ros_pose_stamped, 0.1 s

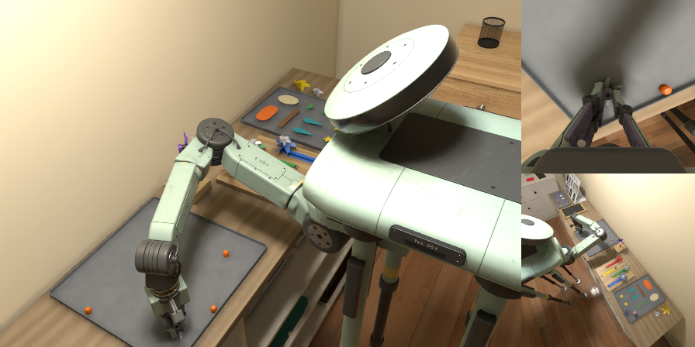R 463 336 32, 0 0 -100, -50 -87 0, 13. Base. Camera -98 742 1041, 44 -62 -65, -84 -54 -5
pose: {position: {x: 0.4630, y: 0.3358, z: 0.0319}, orientation: {x: 0.967, y: -0.257, z: 0.000, w: 0.001}}
gripper: {position: 0.0133}
base: {forward: 0.0000, left: 0.0000, turn_left: 0.000}

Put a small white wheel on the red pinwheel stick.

pose: {position: {x: 0.4659, y: 0.3292, z: 0.0419}, orientation: {x: 0.967, y: -0.256, z: 0.000, w: 0.001}}
gripper: {position: 0.0000}
base: {forward: -0.0002, left: -0.0001, turn_left: 0.000}
